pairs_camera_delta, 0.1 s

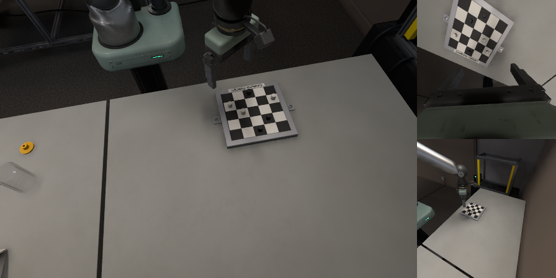R 52 -168 594, 5 46 89, -74 62 -28, 110. Camera 1447, -8 -49 -87

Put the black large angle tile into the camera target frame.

done
